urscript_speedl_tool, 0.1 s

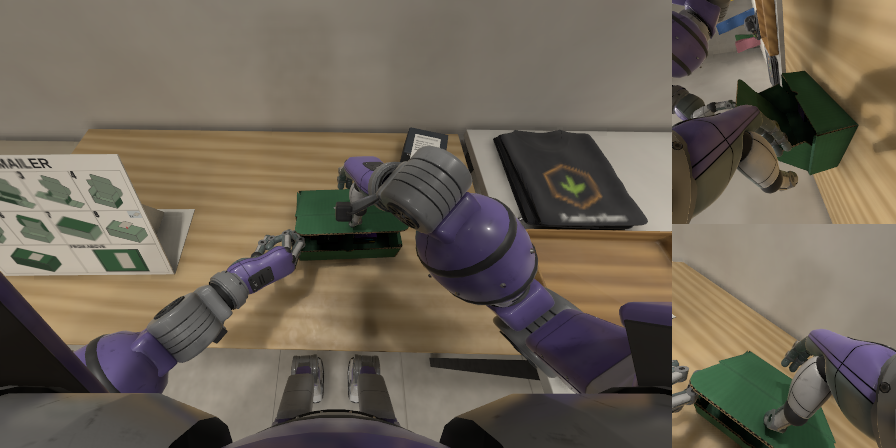R 24 394 259, -18 98 3, -19 -7 98, 68, tips 16 5 124, 21 88 125, 4 88 125, -12 89 122. L -119 466 213, -8 45 89, -99 3 -11, 30, tips 15 -24 124, 23 -70 126, 6 -70 125, -10 -41 66. Base. Head 0 62. Camera 1387, 0 88 47, 100 0 0

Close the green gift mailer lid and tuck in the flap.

speedl(in_tool([0.000, 0.000, 0.000, 0.00, 0.00, 0.00]), a=5) # right
rq_move(71) # right
set_thumb([0.000, 0.000, 0.000]) # right
set_index([0.000, 0.000, 0.000]) # right
set_middle([0.000, 0.000, 0.000]) # right
set_ring([0.000, 0.000, 0.000]) # right
speedl(in_tool([-0.078, 0.132, 0.082, 0.01, 0.58, -0.03]), a=5) # left
rq_move(153) # left
set_thumb([0.000, 0.000, 0.000]) # left
set_index([0.000, 0.000, 0.000]) # left
set_middle([0.000, 0.000, 0.000]) # left
set_ring([0.000, 0.000, 0.000]) # left
set_base([0.000, 0.000, 0.00])
set_head([0.00, 0.00])
